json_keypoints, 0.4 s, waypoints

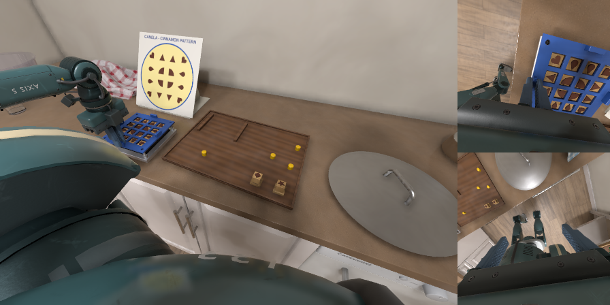R 323 -140 1361, 0 0 -100, 0 -100 0, 110. L 234 577 977, 0 0 -100, 96 27 0, 7. Base. Head 37 44. Camera 95 49 1346, 57 43 -70, 60 -80 0
{"right": {"points": [323.4, -139.5, 1481.1, 323.4, -74.5, 1361.2, 323.5, -204.5, 1361.1]}, "left": {"points": [234.1, 577.0, 1097.5, 247.3, 580.9, 977.5, 221.1, 573.6, 977.5]}, "base": [0.0, 0.0, 0.000], "head": [0.641, 0.773]}

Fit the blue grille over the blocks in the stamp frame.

{"right": {"points": [323.3, -139.7, 1481.1, 323.3, -74.7, 1361.2, 323.4, -204.7, 1361.1]}, "left": {"points": [234.8, 576.6, 1092.1, 243.8, 579.9, 972.1, 224.6, 574.5, 972.2]}, "base": [-0.2, -0.2, 0.000], "head": [0.638, 0.769]}
